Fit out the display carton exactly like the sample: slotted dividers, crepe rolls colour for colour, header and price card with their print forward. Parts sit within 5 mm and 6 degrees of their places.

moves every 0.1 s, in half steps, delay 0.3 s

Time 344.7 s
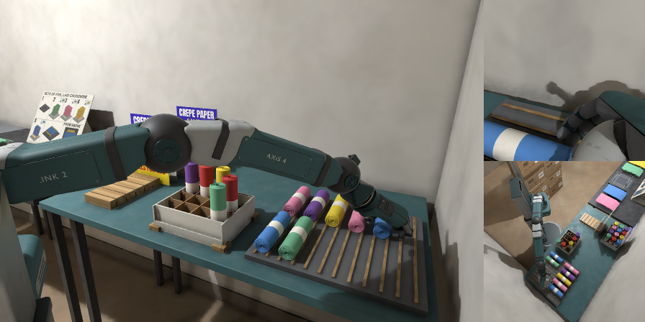C518 R590595418520577560588513454046t515516624i521577625m504578626e470531373

hold
hold
Rt500505500i500495500m500494500
hold
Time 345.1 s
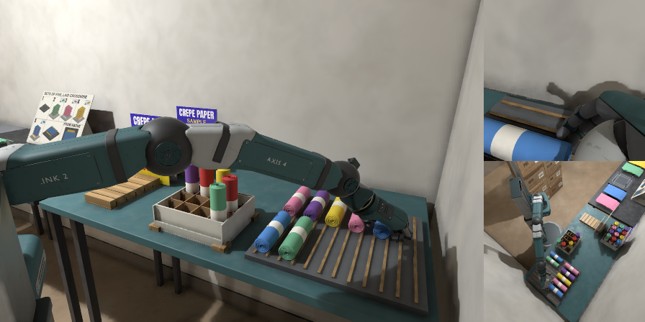C518 R590597418520577560588513454046t515516624i521577625m504578626e470532373

Rt500505500i500495500m500494500
Rt500504500i500495500m500495500
Rt499500500i500499500m500499500
Rt500507499i500496499m500497499
Rt501514497i500492498m501495498
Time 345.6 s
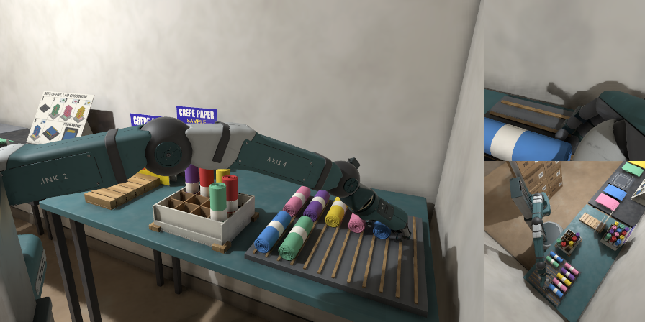C518 R590597418520577560588513454036t515520624i521572625m504572626e470532373

Rt501519496i499490498m501494498
Rt501517496i499490498
Rt501518496i499489498m500492498
hold
hold
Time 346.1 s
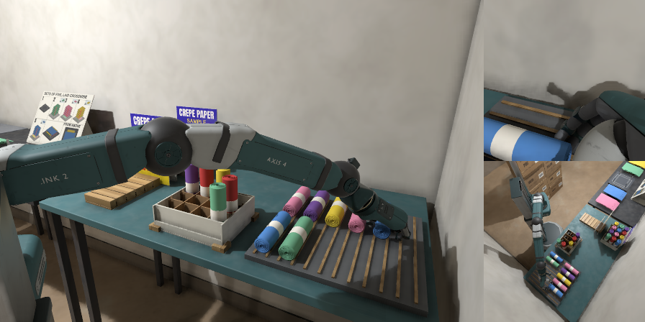C518 R590597418520577560588513454033t515522624i521570625m504571626e470532373

Ri500489497
R497498501
R497492501
R500486500
R500478500
R500472500
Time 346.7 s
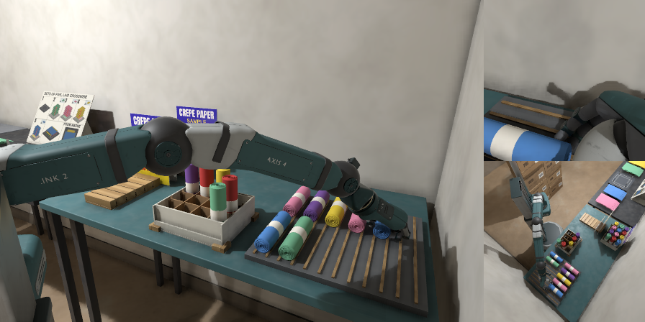C518 R590597418520577560588513454033t515522624i521569625m504571626e470531373

R500470500
R500472500t501517496i499491498m500493498
R502472501
R499474502
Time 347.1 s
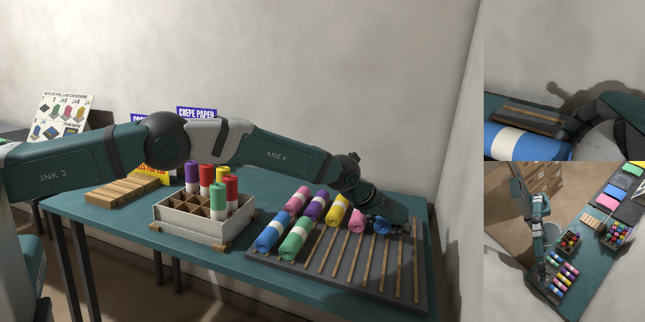C518 R590593418520577560588513454033t515522624i521569625m504571626e470529373

R499484502
Rt501516496
hold
hold
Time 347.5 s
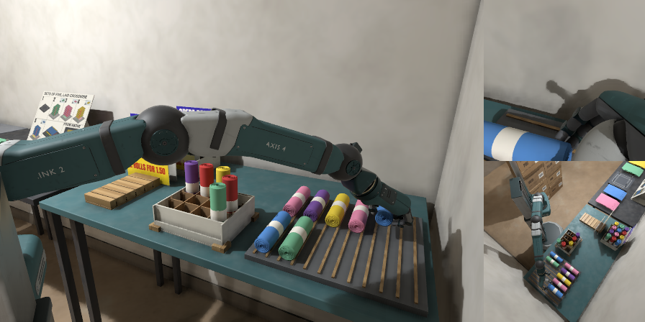C518 R590587418520577560588513454033t515522624i521569625m504571626e469526373

R492490502498498499500
R484480504497494498500
R473464507493490496500
R464452509489486496500
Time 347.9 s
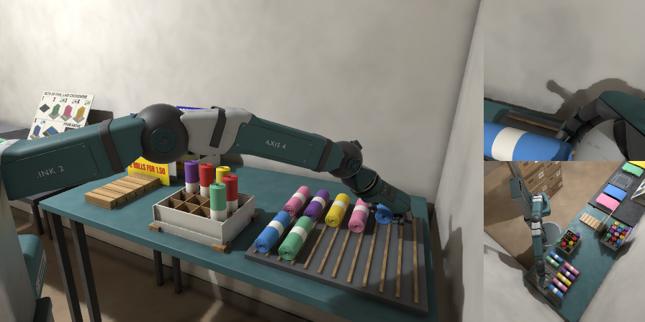C518 R590587418520577560588513454033t515522624i521569625m504571626e469526373

R454438512485482494500
R445430514483478493500
R438422515482476492500
R437418517480474491500
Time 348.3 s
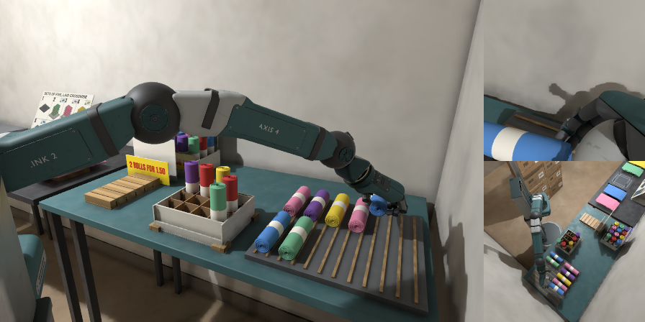C518 R585580419518580557591508459033t515522624i521569625m504571626e466516373

R434420517480474491500
R432424518477472491500
R433430519477472491500
R437438521478472490500
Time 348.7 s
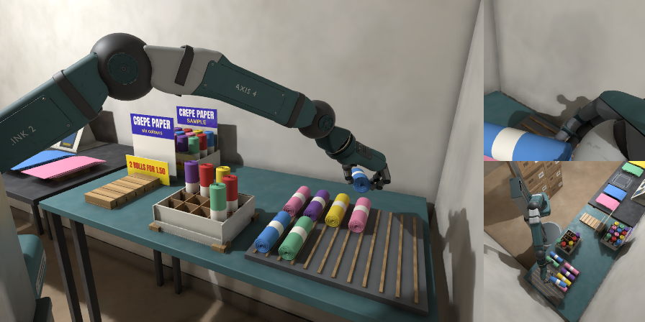C518 R572565422515586549597497475033t515522624i521569625m504571626e456498372

R441448519478472490500
R442454517478472490500
R444460516477472489500
R444464516478472487500
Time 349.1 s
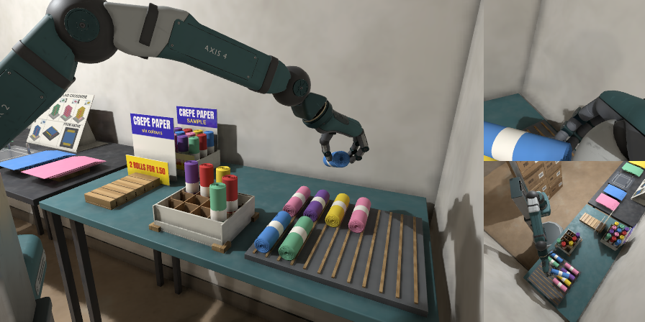C518 R559551425513591538599487495033t515522624i521569625m504571626e444485371

R446468517479472488500
R448470518479472488500
R451472518479472488500
R451474518478472487500
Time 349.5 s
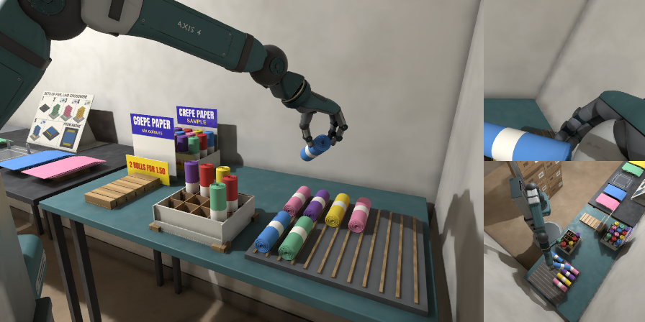C518 R547542427516595526596479518033t515522624i521569625m504571626e434477370

R452476516478472487500
R453478514480472486500
R454480512480474486500
R452482511479474485500
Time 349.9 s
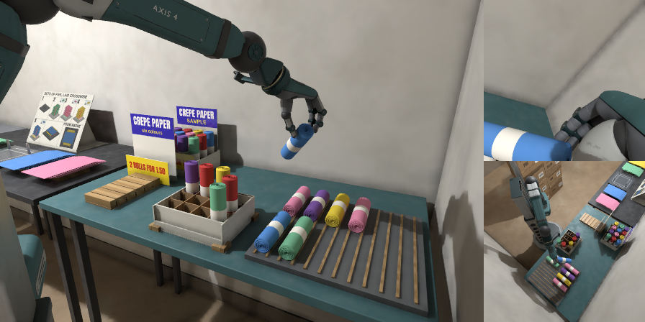C518 R537536430521597514588475541033t515522624i521569625m504571626e426472368

R448484514479472485500
R448486514479472485500
R445486514480472486500
R446488513481472484500
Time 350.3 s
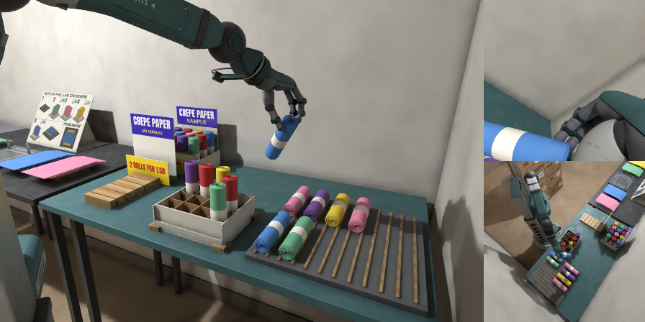C518 R528532432530595504575474561033t515522624i521569625m504571626e418469366

R444490513481472484500
R444490513481472484500
R442490517481472484500
R439490518481472484500
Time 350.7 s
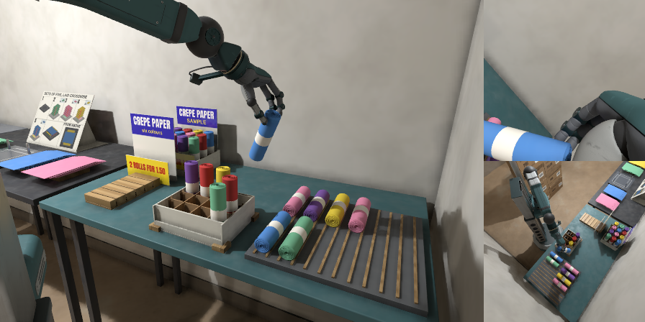C518 R517529434541591497558476578033t515522624i521569625m504571626e410466363

R437490517484472484500
R434492515484472484500
R428496516484470484500
R423498518484470484500
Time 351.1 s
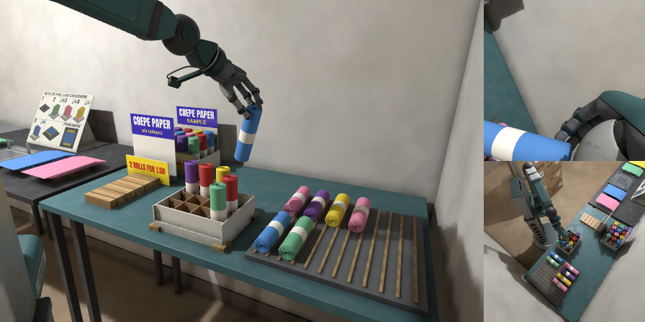C518 R505527437553585494538482591033t515522624i521569625m504571626e402464359

R416502518486470485500
R410506515487470486500
R417506516489472487500
R428506516492476491500t500516496
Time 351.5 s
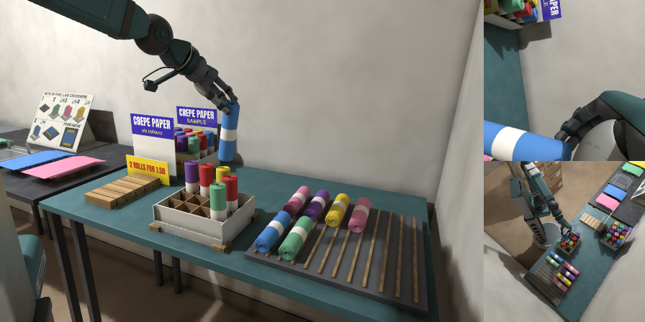C518 R491525440564577497516490598033t515522624i521569625m504571626e394463353

R445514514495482493500
R458522513496486495500
R472534509498490496500
R484546507498494499500
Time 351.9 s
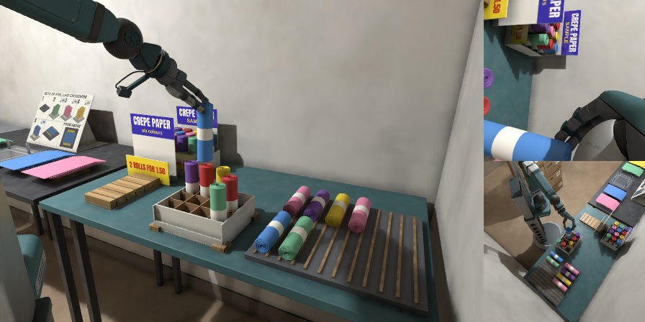C518 R475526443571570505495498600033t515522624i521569625m504571626e387463346

R493562505
R497574501
R498576499
R500568500
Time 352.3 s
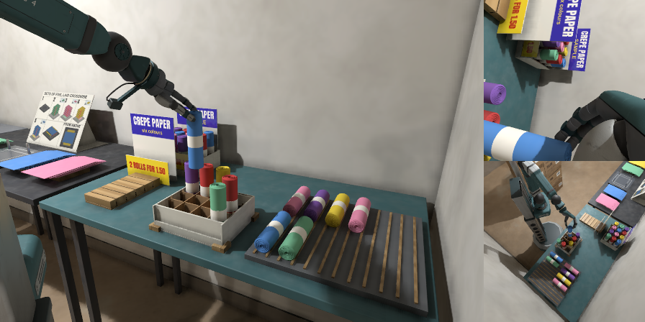C518 R469533445573567509487500599033t515522624i521569625m504571626e387463346

R500552500
R500534500
R498516499
hold
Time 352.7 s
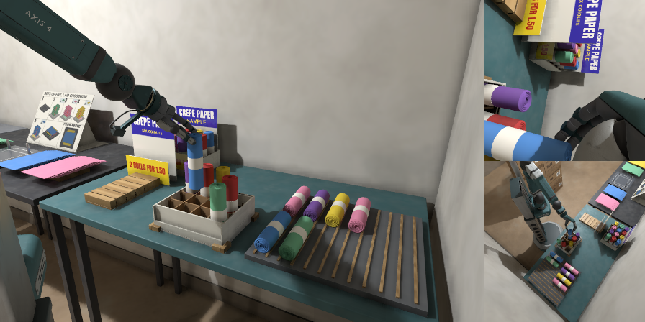C518 R468548445573568509487500599033t515522624i521569625m504571626e392463352

hold
hold
R499502502
R499506502501498498500
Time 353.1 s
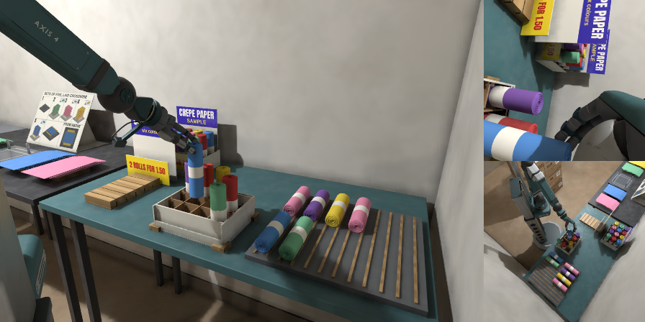C518 R468553445573568509487500599033t515522624i521569625m504571626e393463354

R499510502500498496500
R500512500
R498512499
R498512499
R500510500
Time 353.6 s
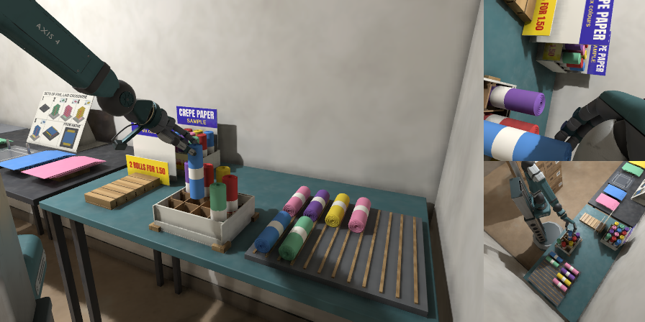C518 R468554445574566510486500599033t515522624i521569625m504571626e394463355

R500512500
R500512500
R500510500
R500510500500500500500
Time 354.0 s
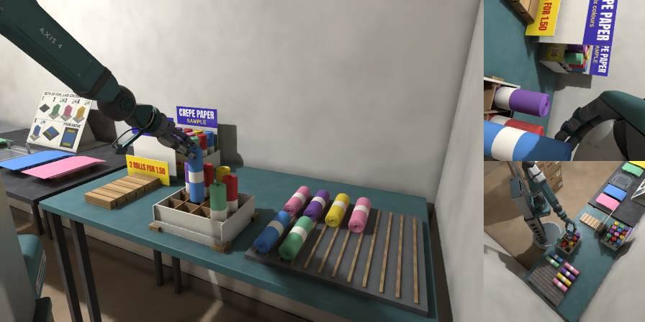C518 R468557445574566510486500599033t515522624i521569625m504571626e395463356

R500512500
R500512500
R500512500
R498510499
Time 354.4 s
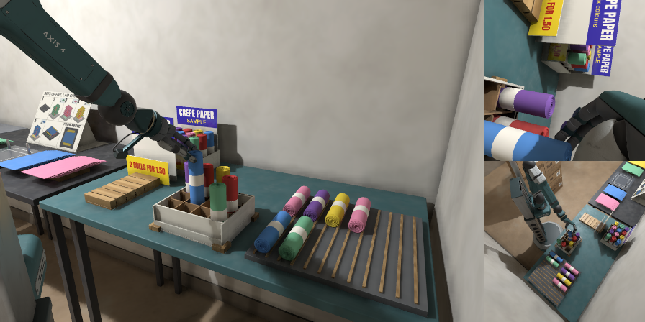C518 R468559445574566510486500599033t515522624i521569625m504571626e396463358

R498510499
R498512499
R500512500
R500512500
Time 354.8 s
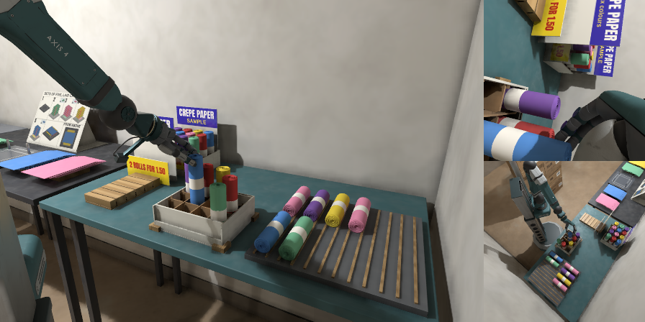C518 R468561445574566510486500599033t515522624i521569625m504571626e397463359

R500512500
R499512502
R499512502
R499512502
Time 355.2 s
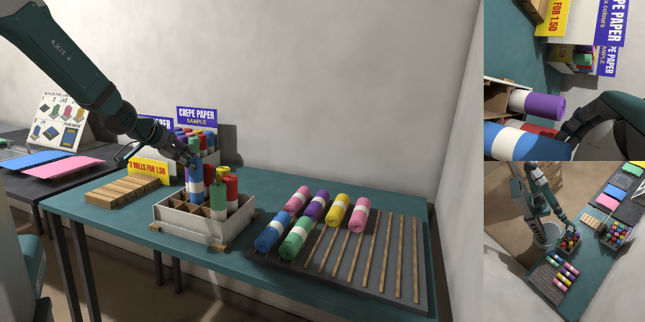C518 R468564445574567510486500599033t515522624i521569625m504571626e398464361

R500512500
R500512500
R500512500
R500510500
